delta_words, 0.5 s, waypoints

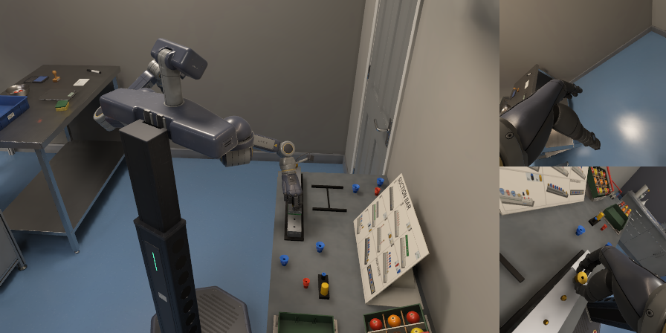R 170 1091 1313, 1 100 0, 19 0 -98, 17, tips 14 31 124, 24 63 125, 5 63 124, -10 42 56, -22 42 51. L -399 839 1809, 0 100 0, -1 0 -100, 96, tips 15 12 123, 21 -106 124, 4 -106 125, -13 -107 122, -28 -104 102. Base. Camera 2023, -1 56 83, 100 2 0

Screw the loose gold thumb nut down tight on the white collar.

R near 2 cw 61 close 15t503512496i499494498m501496499r500500500l501499500 L right 1 up 1 near 1 tipaway 0 B500500500
